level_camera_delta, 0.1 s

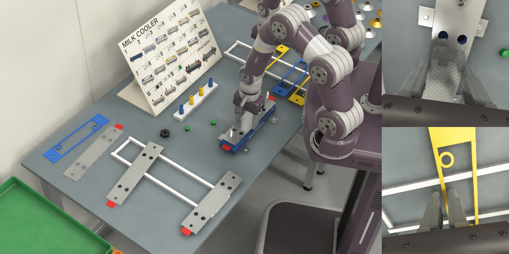R 287 1415 1712, 0 100 0, 78 0 -63, 15. L 196 1386 1320, 1 100 1, -80 0 60, 58. Base. Camera 1445, 0 73 68, 100 0 0

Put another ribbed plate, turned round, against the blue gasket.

R499507500 L500510500501500499491 B500500500
